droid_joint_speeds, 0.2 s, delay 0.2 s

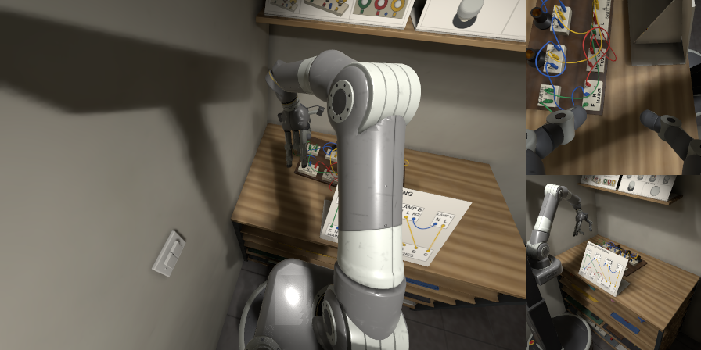R joints -19 39 13 82 -57 91 -161, 613 171 265, -2 -42 -91, -100 8 -1, 66, tips 0 -46 171, 30 125 157, 0 44 173, -30 120 161. Torso joints 837. Base. Head 16 55. Camera 9 176 875, 55 16 -82, 27 -96 0

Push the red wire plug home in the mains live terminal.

[0.11, -0.37, 0.21, 0.16, 0.43, -0.06, 0.09, 0.56, 0.000, 0.000, 0.000, 0.000, 0.000, 0.000, 0.000, 0.000, 0.000, 0.000, -0.005, 0.004, 0.000, 0.000, 0.000, 0.00, 0.00, 0.00]
